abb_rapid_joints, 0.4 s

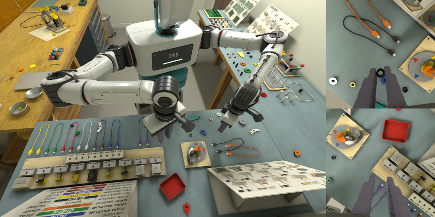R joints 112 40 -93 99 -72 98 48, 447 -174 259, 1 1 -100, 21 -98 0, 24. L joints 108 33 -110 99 104 -78 92, 461 143 131, -1 1 -100, 48 -87 -1, 17. Torso joints 368. Base. Camera 663 -285 782, -53 25 -81, 40 92 2
T_ROB_R: MoveAbsJ [112.0,39.6,-92.5,99.2,-71.7,98.1,48.3], vmax, fine, tool0;
T_ROB_R: g_MoveTo 23.7;
T_ROB_L: MoveAbsJ [107.9,32.5,-110.3,99.2,103.5,-78.4,91.5], vmax, fine, tool0;
T_ROB_L: g_MoveTo 17.0;
Set_torso [368.2];
Set_base [0.0,0.0,0.0];

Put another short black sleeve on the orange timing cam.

T_ROB_R: MoveAbsJ [110.1,59.5,-94.6,112.1,-75.8,97.8,41.0], vmax, fine, tool0;
T_ROB_L: MoveAbsJ [107.5,15.2,-106.2,84.8,108.4,-80.9,93.5], vmax, fine, tool0;
T_ROB_L: g_MoveTo 0.5;
